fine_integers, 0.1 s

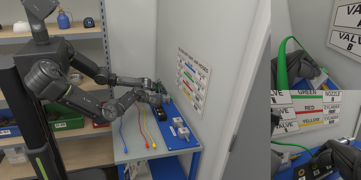R 636 60 85, 50 52 -69, 73 -68 1, 0, tips 19 32 106, 15 48 106, 5 37 59, -8 34 53, -18 33 48. L 731 178 74, 65 -28 -71, -40 -92 0, 0, tips 13 -32 104, 14 -46 106, 6 -37 62, -8 -34 55, -18 -32 50. Base. Camera 276 -891 767, 18 85 -50, 97 -22 -3
63604,5986,8522,-24218,-10565,-10335,0,1914,3193,10578,1454,4806,10568,539,3676,5885,-828,3397,5257,-1754,3297,4759,73085,17838,7432,27114,-5669,11198,0,1298,-3219,10433,1382,-4609,10586,558,-3654,6172,-821,-3376,5539,-1763,-3249,4953,0,0,0

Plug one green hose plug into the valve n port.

63793,5947,7884,-24276,-10542,-10232,0,1405,4993,9928,1581,3356,10014,539,3675,5838,-832,3402,5178,-1762,3397,4670,73285,17841,7262,27122,-5665,11169,0,1251,-3628,10475,1378,-4145,10560,558,-3664,6212,-828,-3378,5594,-1733,-3251,4985,-3,4,1
